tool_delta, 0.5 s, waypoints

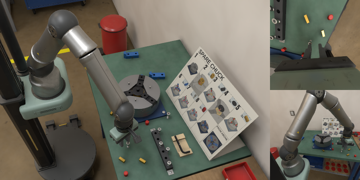R -30 1057 577, -1 100 0, -75 0 -66, 24. Base. Camera 1140, 1 78 63, 100 -1 0

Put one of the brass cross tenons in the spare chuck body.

R530540541500501474500 B500500500
